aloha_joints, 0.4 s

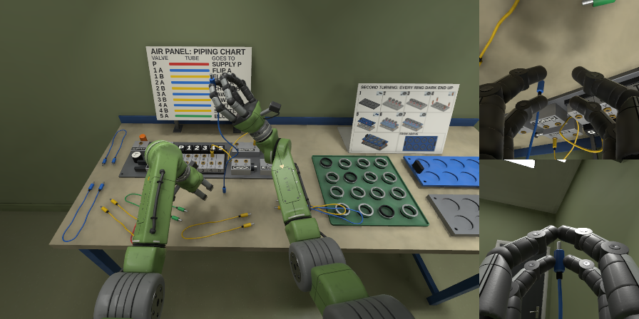R joints -9 28 16 60 160 -75 7, 644 46 467, 17 63 76, 95 -32 6, 0, tips 19 -7 146, 18 5 146, -18 12 147, -18 -12 147. L joints -1 -7 66 52 49 -112 -84, 601 136 99, 31 -21 -93, 56 83 0, 25, tips 18 20 147, 18 -21 146, -18 -21 147, -18 20 147. Torso joints 776. Base. Head 0 46. Camera 115 1 744, 70 0 -72, 0 -100 0
[-0.020, -0.122, 1.147, 0.908, 0.847, -1.960, -1.468, 0.20, 0.018, 0.020, 0.147, 0.018, -0.021, 0.146, -0.018, -0.021, 0.147, -0.018, 0.020, 0.147, -0.165, 0.489, 0.281, 1.047, 2.791, -1.310, 0.114, 0.00, 0.019, -0.007, 0.146, 0.018, 0.005, 0.146, -0.018, 0.012, 0.147, -0.018, -0.012, 0.147, 0.776, 0.000, 0.000, 0.000, 0.000, 0.798]

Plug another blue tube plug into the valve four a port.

[-0.085, -0.108, 1.078, 0.901, 0.760, -1.850, -1.442, 0.19, 0.018, 0.020, 0.147, 0.018, -0.020, 0.147, -0.018, -0.020, 0.147, -0.018, 0.020, 0.147, -0.165, 0.489, 0.281, 1.047, 2.791, -1.310, 0.114, 0.00, 0.019, -0.005, 0.145, 0.018, 0.001, 0.144, -0.018, 0.006, 0.145, -0.018, -0.006, 0.145, 0.776, 0.000, 0.000, 0.000, 0.000, 0.798]
